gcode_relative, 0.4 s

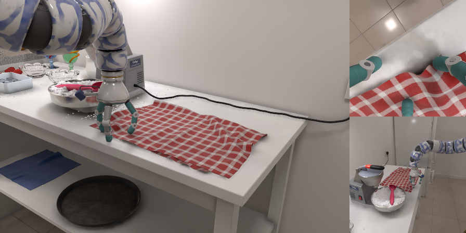R 492 -274 18, -5 -4 -100, 89 45 -7, 78, tips 0 -47 147, 40 23 146, -41 23 146. Camera -137 -893 406, 78 51 -36, 56 -83 3

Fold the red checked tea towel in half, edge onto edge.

G91 G1 X-2.3 Y6.5 Z0.8 A0.4 B0.1 C-5.5 S78.0
